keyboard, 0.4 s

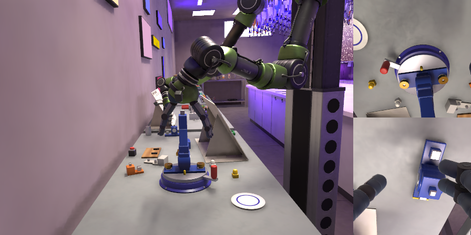R -63 311 1589, 1 100 0, -26 0 96, 57, tips 0 -38 145, 12 37 147, -12 37 147. L 17 181 756, 0 100 0, -96 0 28, 126, tips 0 75 145, 12 -74 147, -12 -74 147. Base. Camera 415, -1 18 98, 100 4 0

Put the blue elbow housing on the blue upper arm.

R> d22 r1 w23 e11 j1
